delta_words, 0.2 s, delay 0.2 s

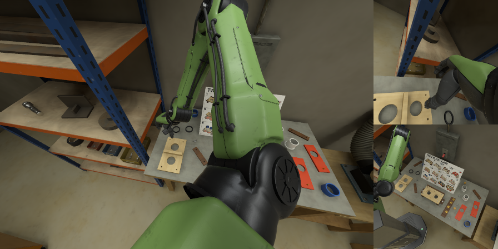R -110 532 378, 0 100 0, -75 0 66, 76, tips 15 0 124, 24 90 125, 6 93 125, -10 40 66. Base. Head -49 52. Camera 693, 0 78 62, 100 0 0

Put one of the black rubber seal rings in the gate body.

R right 12 down 14 away 65 cw 1 close 11t500506500i500498500m500496500r500500499 B500500500
